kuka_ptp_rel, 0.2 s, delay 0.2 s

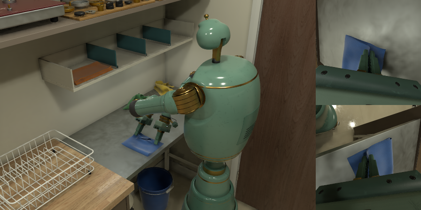R joints 65 14 -104 101 66 -49 110, 312 107 885, 0 57 -82, 0 82 57, 5. L joints 69 4 -101 71 97 -127 -63, 461 106 885, 14 57 -81, 0 -82 -58, 4. Torso joints 414. Base. Camera -592 1252 1919, 54 -69 -48, -79 -61 -1

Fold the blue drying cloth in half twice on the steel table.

R: PTP_REL {A1 0.14, A2 -0.33, A3 0.10, A4 -0.18, A5 0.25, A6 -0.15, A7 0.08}
R: GRIP(22.8)
L: PTP_REL {A1 0.21, A2 0.39, A3 0.04, A4 0.47, A5 0.22, A6 -0.17, A7 0.09}
L: GRIP(22.0)
